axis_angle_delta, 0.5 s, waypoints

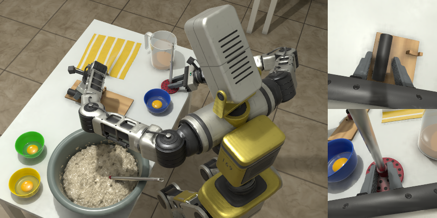R 482 -95 25, 55 67 -50, 77 -64 0, 21. L 638 270 39, 39 30 -87, 54 -84 -4, 42. Base. Camera -449 614 1403, 48 -35 -80, -56 -83 3

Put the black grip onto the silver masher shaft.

right position: 0.0 0.0 0.0; gripper: 0.0
left position: 0.2 0.2 -1.3; rotation: 0.48 -0.55 -0.68 0.1
base: 0.0 0.0 0.0
